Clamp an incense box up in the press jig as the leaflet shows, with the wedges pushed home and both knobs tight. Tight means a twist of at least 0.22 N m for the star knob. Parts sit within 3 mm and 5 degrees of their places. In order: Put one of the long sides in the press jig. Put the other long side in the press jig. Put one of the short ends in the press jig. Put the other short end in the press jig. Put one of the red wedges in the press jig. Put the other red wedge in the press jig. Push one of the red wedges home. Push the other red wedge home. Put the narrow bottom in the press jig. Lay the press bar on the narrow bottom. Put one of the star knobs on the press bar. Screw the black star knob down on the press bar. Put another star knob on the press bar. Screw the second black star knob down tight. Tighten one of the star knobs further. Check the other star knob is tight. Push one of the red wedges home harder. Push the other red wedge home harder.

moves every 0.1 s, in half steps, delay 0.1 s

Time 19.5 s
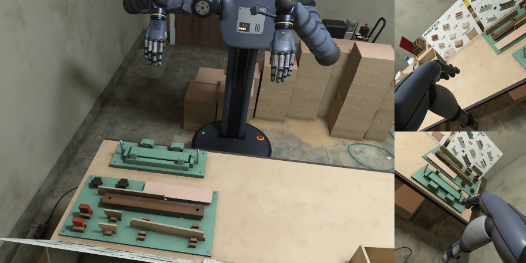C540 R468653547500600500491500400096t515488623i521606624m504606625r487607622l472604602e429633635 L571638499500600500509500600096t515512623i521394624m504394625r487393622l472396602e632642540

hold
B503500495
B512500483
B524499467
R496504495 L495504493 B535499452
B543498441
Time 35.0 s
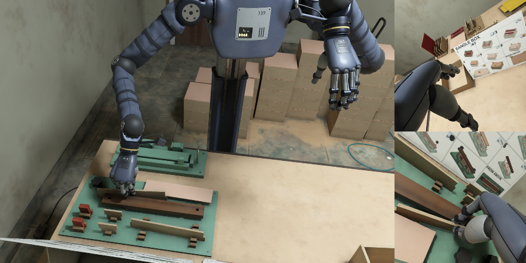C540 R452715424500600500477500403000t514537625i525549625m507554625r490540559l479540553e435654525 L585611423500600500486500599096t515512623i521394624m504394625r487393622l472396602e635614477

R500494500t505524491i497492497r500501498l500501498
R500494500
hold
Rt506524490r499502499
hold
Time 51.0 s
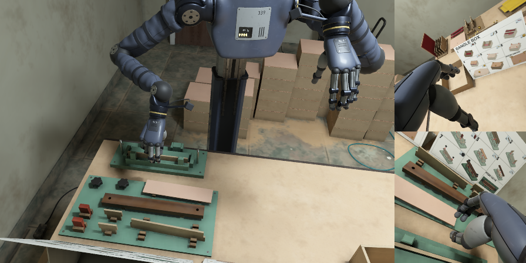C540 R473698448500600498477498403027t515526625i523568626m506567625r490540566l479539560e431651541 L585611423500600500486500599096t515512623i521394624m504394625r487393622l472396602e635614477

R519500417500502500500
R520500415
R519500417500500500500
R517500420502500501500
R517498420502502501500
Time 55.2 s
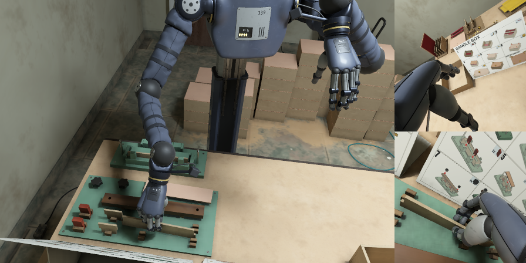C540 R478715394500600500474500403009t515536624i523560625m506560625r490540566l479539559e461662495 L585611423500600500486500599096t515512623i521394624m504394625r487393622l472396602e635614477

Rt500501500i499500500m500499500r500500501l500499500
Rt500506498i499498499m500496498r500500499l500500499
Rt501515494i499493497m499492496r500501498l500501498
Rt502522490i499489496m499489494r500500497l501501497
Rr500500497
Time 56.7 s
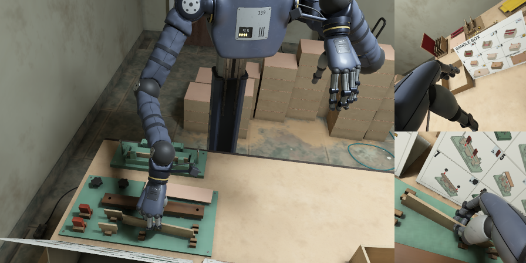C540 R477714394500600500474500403000t515541622i524556624m505556624r490542557l478541551e460661495 L585611423500600500486500599096t515512623i521394624m504394625r487393622l472396602e635614477

R500468500
R502462501
R502458501
R500452500
R499444502500498500500
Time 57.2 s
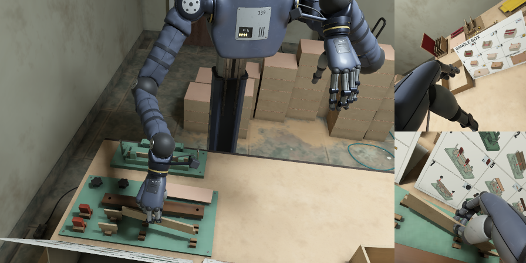C540 R477706394500600500474500403000t516541622i524556624m505556624r490543556l478542551e458660495 L585611423500600500486500599096t515512623i521394624m504394625r487393622l472396602e635614477

R499444518
R497452539500498500500
R495470559498496499500
R494486572498496499500
R494498577500496500500
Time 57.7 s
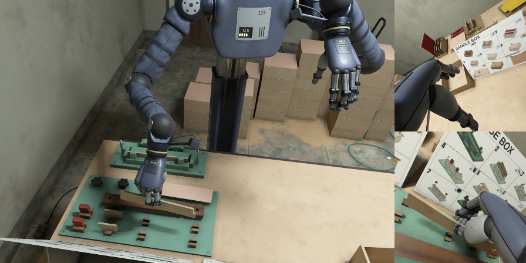C540 R477693402500600498476499403000t516541622i524556624m505556624r490543556l478542551e451658500 L585611423500600500486500599096t515512623i521394624m504394625r487393622l472396602e635614477

R493502574500496500500
R493502574500496500500
R494500577t502521491i497488495e456484563
R494498577500496500500
R492500576
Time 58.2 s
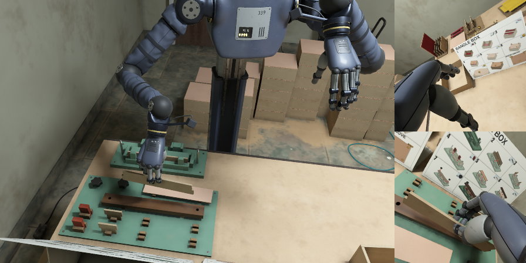C540 R475693422500600497479497402000t516541622i523556624m505556624r490543556l478542551e439656517 L585611423500600500486500599096t515512623i521394624m504394625r487393622l472396602e635614477

R493502574500496500500
R495502575498496499500
R495502575500496500500
R493502574500496500500
R493502574
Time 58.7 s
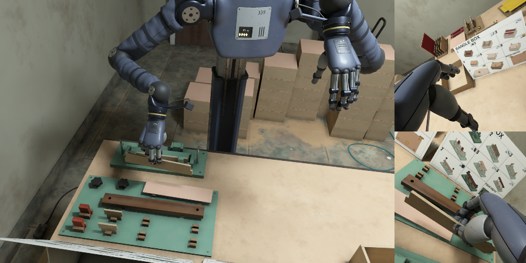C540 R474693443500600496483496402000t516541623i522556624m505555624r490543556l478542551e430650535 L585611423500600500486500599096t515512623i521394624m504394625r487393622l472396602e635614477

R495504575500498500500
R495504575
R495502575e493470571
R495500571
R494498565
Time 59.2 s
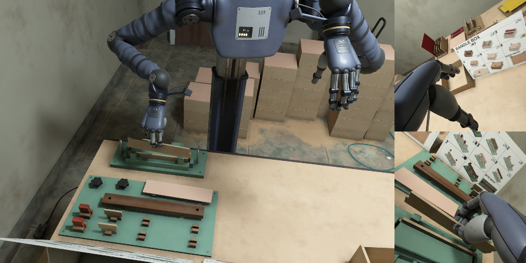C540 R473694464501600495485495401000t516541623i522556624m505555624r490543556l478542551e427642555 L585611423500600500486500599096t515512623i521394624m504394625r487393622l472396602e635614477

R494502556
R497512546
R499520536
R498524524
R499526513
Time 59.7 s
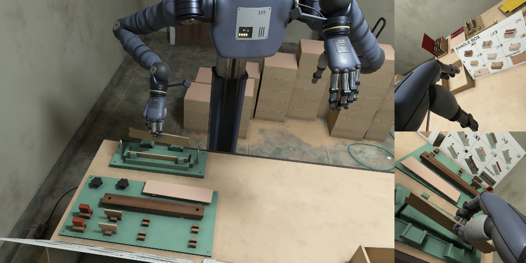C540 R472696478501600495485496401000t516541623i522556624m505555624r490543556l478542551e430637571 L585611423500600500486500599096t515512623i521394624m504394625r487393622l472396602e635614477

R500524504
R500516500
R500510500t501520490
R502506501
hold
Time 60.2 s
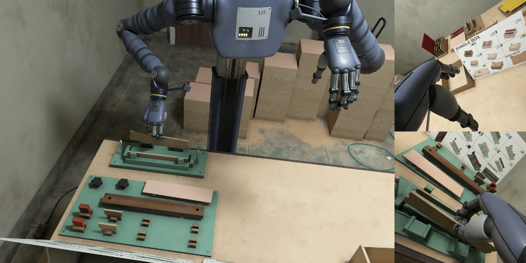C540 R471701479501600496485496401000t516541623i522556624m505555624r490543556l478542551e432639573 L585611423500600500486500599096t515512623i521394624m504394625r487393622l472396602e635614477

hold
hold
R501500498498496499500
R503502499496492500500e495488502
R502504501496492500500
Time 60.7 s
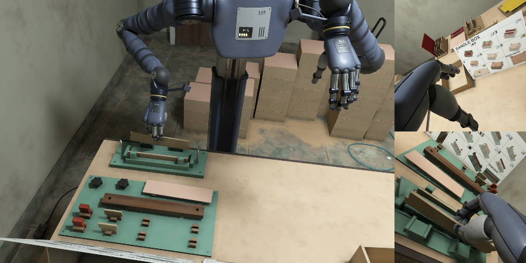C540 R472701479501600495487495401000t515541622i522556624m505555624r490543556l478542551e432639574 L585611423500600500486500599096t515512623i521394624m504394625r487393622l472396602e635614477

R502504501494494499500
R503502499494494499500
R504504500496494498500
R502506501498496499500
R500510500
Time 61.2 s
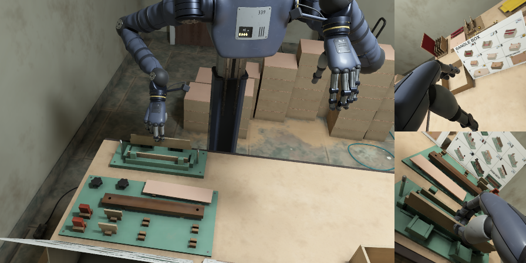C540 R473703479502600491493491401000t515541622i522556624m505555624r490543556l478542551e432637575 L585611423500600500486500599096t515512623i521394624m504394625r487393622l472396602e635614477

R500510500
R502510501
hold
Rt500520491i498487494
hold
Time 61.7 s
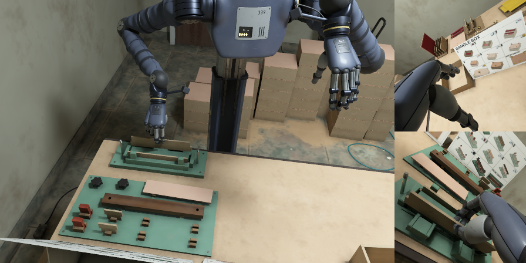C540 R473705479502600490493491401000t515541622i522556624m505555624r490543556l478542551e433638575 L585611423500600500486500599096t515512623i521394624m504394625r487393622l472396602e635614477

hold
R500500500
R500502500
R498502499
R498504499
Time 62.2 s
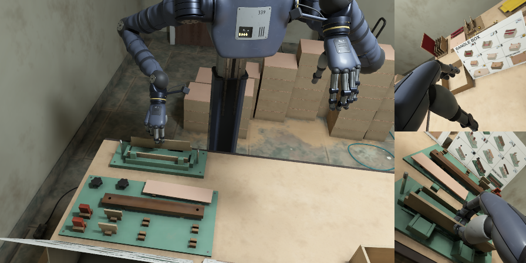C540 R473705479502600490493491401000t515541622i522556624m505555624r490543556l478542551e433638575 L585611423500600500486500599096t515512623i521394624m504394625r487393622l472396602e635614477

R498504499
R500504500
R500504500
R499506502
R500506500
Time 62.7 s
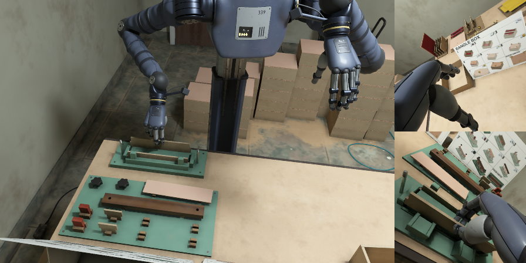C540 R472706479502600490493491401000t515541622i522556624m505555624r490543556l478542551e433639575 L585611423500600500486500599096t515512623i521394624m504394625r487393622l472396602e635614477

R502504501
R500504500
R500504500
R500504500
R498504499
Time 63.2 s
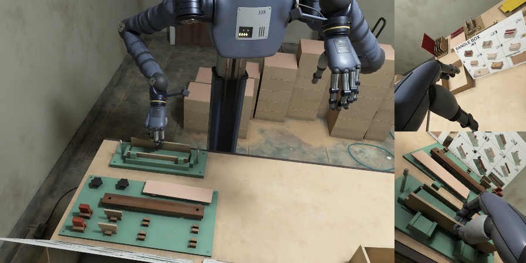C540 R473708479502600490493491401000t515541622i522556624m505555624r490543556l478542551e434640575 L585611423500600500486500599096t515512623i521394624m504394625r487393622l472396602e635614477

R498504499
R500506500
R498508499
R498508499
R497506501
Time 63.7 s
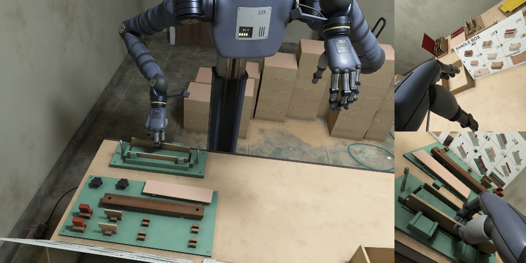C540 R473709479502600490493490401000t515541623i522556624m505555624r490543556l478542551e434641575 L585611423500600500486500599096t515512623i521394624m504394625r487393622l472396602e635614477

R496506500
R496506500
R498498499
R497498501
hold
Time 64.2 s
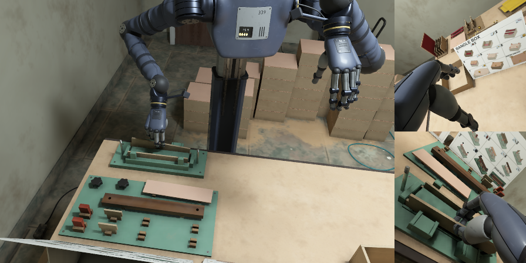C540 R473709479502600490493490401000t515541623i522556624m505555624r490543556l478542551e435641575 L585611423500600500486500599096t515512623i521394624m504394625r487393622l472396602e635614477

hold
hold
hold
R498500499
hold
hold
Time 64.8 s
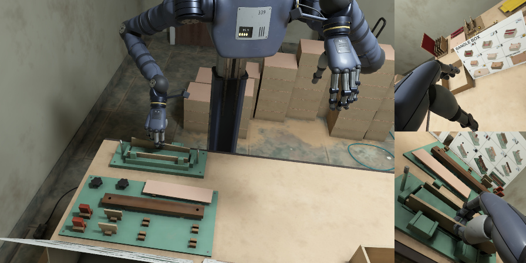C540 R473709479502600490493491401000t515541623i522556624m505555624r490543556l478542551e435641575 L585611423500600500486500599096t515512623i521394624m504394625r487393622l472396602e635614477

R500498500
hold
R503500499
hold
hold
hold
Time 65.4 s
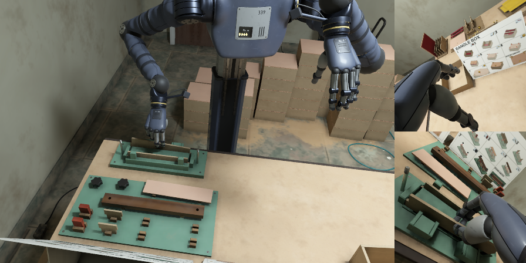C540 R473709479502600490493491401000t515541623i522556624m505555624r490543556l478542551e435641575 L585611423500600500486500599096t515512623i521394624m504394625r487393622l472396602e635614477

R503502499
hold
R500504500
R500504500
R500504500
hold
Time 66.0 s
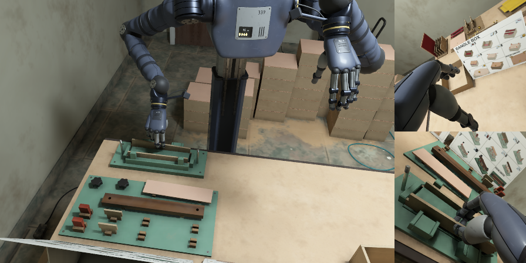C540 R473710479502600490493491401000t515540623i522556624m505555624r490543556l478542551e435642575 L585611423500600500486500599096t515512623i521394624m504394625r487393622l472396602e635614477

R500502500
R500504500
hold
R500502500
R500504500
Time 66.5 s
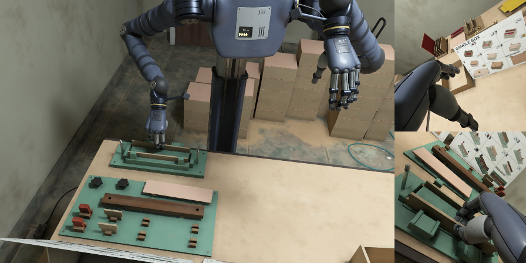C540 R473711479502600490493491401000t515540623i522556624m505555624r490543556l478542551e435642575 L585611423500600500486500599096t515512623i521394624m504394625r487393622l472396602e635614477

R498504499
R498504499
hold
R498502499
R498502499
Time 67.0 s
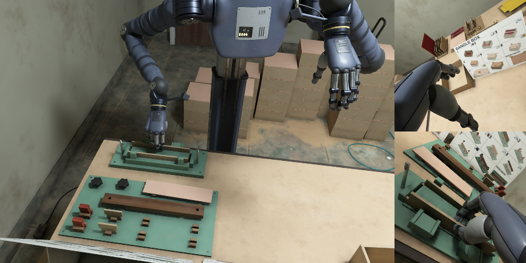C540 R473712479502600490493491401000t515540623i522556624m505555624r490543556l478542551e436642575 L585611423500600500486500599096t515512623i521394624m504394625r487393622l472396602e635614477

R497504501
Rt500520491m501491495
R498504499
hold
R498504499m500492496
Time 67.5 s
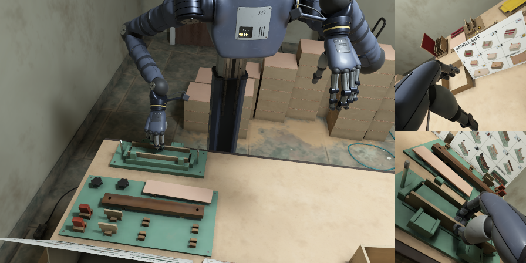C540 R472713479502600490493491401000t515540623i522555624m506555624r490543556l478542551e436643575 L585611423500600500486500599096t515512623i521394624m504394625r487393622l472396602e635614477

hold
R500506500
hold
R498500499m499493496
R498500499500500500500
hold
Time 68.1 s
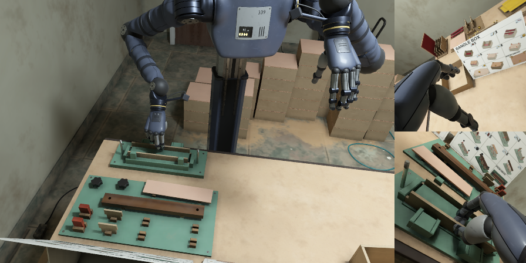C540 R472713479502600490493491401000t515540623i522555624m508555624r490543556l478542551e436643575 L585611423500600500486500599096t515512623i521394624m504394625r487393622l472396602e635614477

hold
hold
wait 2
R500500500497498501500
R499500502495498502500
R499500502495496502500
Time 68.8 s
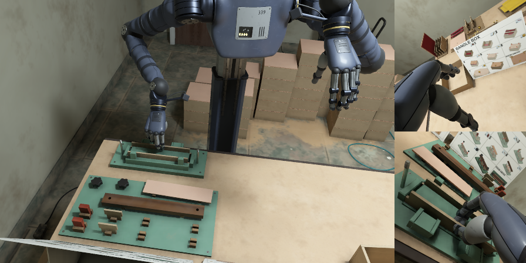C540 R472713479502599489493489401000t515540623i522555624m508555624r490543556l478542551e436643576 L585611423500600500486500599096t515512623i521394624m504394625r487393622l472396602e635614477

R499500502495496502500
R499502502
hold
Rt501520491m498492496
hold
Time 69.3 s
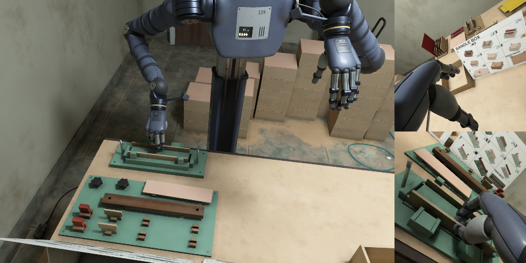C540 R472713479501599486495486401000t515541623i522556624m508555624r490543556l478542551e438643578 L585611423500600500486500599096t515512623i521394624m504394625r487393622l472396602e635614477

R500504500
hold
R499504502
R499506502
hold
R500506500
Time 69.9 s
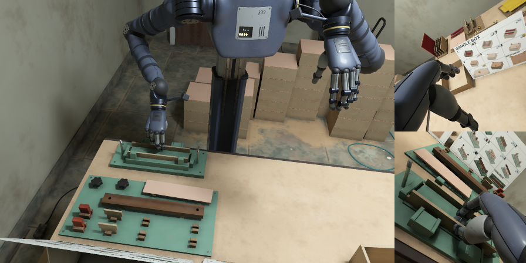C540 R472713479501599486495486401000t515541622i522556624m506555624r490543556l478542551e438643578 L585611423500600500486500599096t515512623i521394624m504394625r487393622l472396602e635614477

R500508500
hold
R500500500500500500500
hold
hold
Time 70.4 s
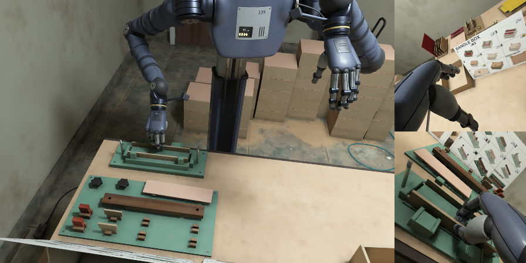C540 R472713479501599486495486401000t515541622i522556624m506555624r490543556l478542551e438643578 L585611423500600500486500599096t515512623i521394624m504394625r487393622l472396602e635614477

hold
hold
hold
Rt501514495i499491496m500494497
Rt500504499i500497499m500498499
Rt500499500i500501500m500501500
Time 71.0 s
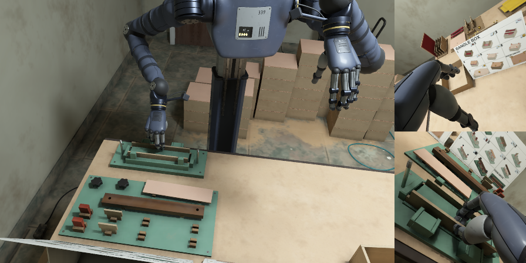C540 R472713479501599486495486401001t515540623i522556624m507555624r490543556l478542551e438643578 L585611423500600500486500599096t515512623i521394624m504394625r487393622l472396602e635614477

Rt500498500i500502500m500502500
Rt500497500i500503500m500504500
Rt500495500i500505500m500505500
Rt500490501i501509501m500509501r500497503l500499501
Rt500491501i501507501r500498506l501498505
Rt500493501r500499505l500498504
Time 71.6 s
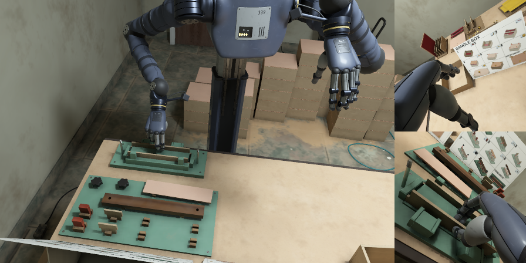C540 R472713479501599486495486401013t515534623i522562625m507562624r490542556l478542551e438643578 L585611423500600500486500599096t515512623i521394624m504394625r487393622l472396602e635614477

Rm500502500r500500503l501498506
Ri501501500r500500502
Rr500500502l501500504
Rr500500502l500500502
Rt500499500r500500502l500500502
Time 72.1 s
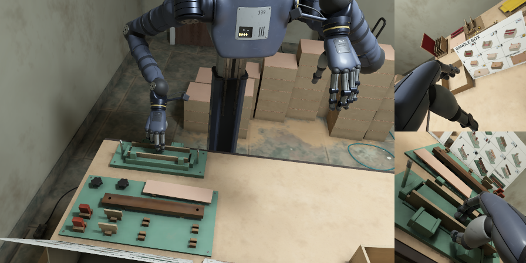C540 R473713479501599486495486401025t515527624i524567625m507567625r490541563l479539558e438643578 L585611423500600500486500599096t515512623i521394624m504394625r487393622l472396602e635614477

Rr500500502
Rr500500502
R500496500r500500502
R498490499
R498480499
R500472500
R500464500
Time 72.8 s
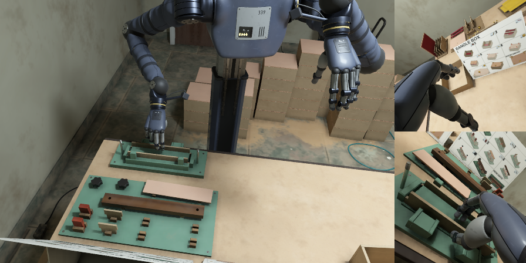C540 R472711479501599485495486401026t515526624i524567625m507567625r490540566l478539560e437642578 L585611423500600500486500599096t515512623i521394624m504394625r487393622l472396602e635614477

R497454496
R495448484501500503500
R490450469503502506500
R482466446503502506500e463494431
R475484429505502507500
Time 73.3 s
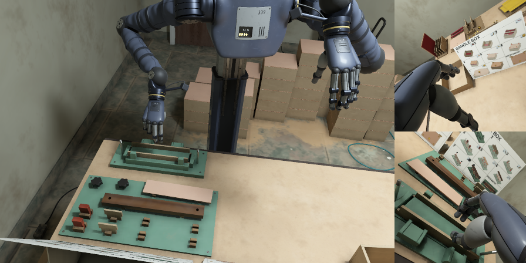C540 R471698475499599486495486401026t515526624i524567625m507567625r490540566l478539560e431637574 L585611423500600500486500599096t515512623i521394624m504394625r487393622l472396602e635614477

R471496420506502510500
R470500417505502512500
R472500418504504514500
R473498421504504514500
R471498420506504515500
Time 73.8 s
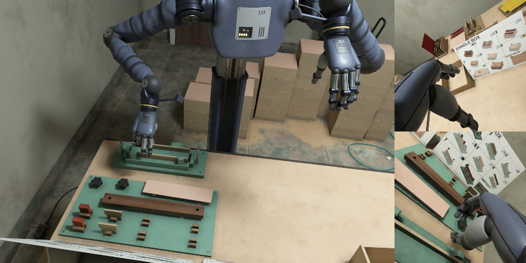C540 R463697454489599491493491401026t515526624i524567625m507567625r490540566l478539560e424639549 L585611423500600500486500599096t515512623i521394624m504394625r487393622l472396602e635614477

R472500418507504513500
R471498416505504512500
R471498416504502514500
R471496416504502514500
R471496416505504512500
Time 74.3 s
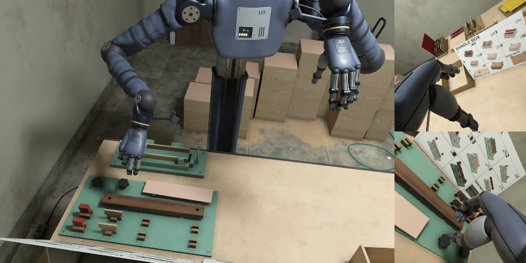C540 R454697432477597498491496401026t515526624i524567625m507567625r490540566l478539560e427644528 L585611423500600500486500599096t515512623i521394624m504394625r487393622l472396602e635614477

R473496417505504512500
R475500422503502511500
R477506430503502511500
R482512442501502510500
R487524457501502507500
